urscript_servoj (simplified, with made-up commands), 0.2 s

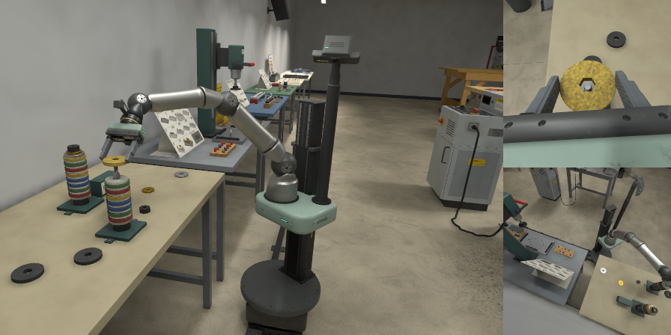R joints 32 39 35 58 18 52 126, 773 -52 257, 62 47 -63, 60 -80 0, 75. Torso joints 351. Base. Camera 1170 996 601, -65 -69 -33, -74 67 3
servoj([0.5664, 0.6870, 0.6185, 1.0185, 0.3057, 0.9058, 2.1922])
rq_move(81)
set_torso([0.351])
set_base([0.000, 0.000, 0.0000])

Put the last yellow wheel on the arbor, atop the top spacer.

servoj([0.5607, 0.6988, 0.6192, 1.0179, 0.3056, 0.8998, 2.1818])
rq_move(105)
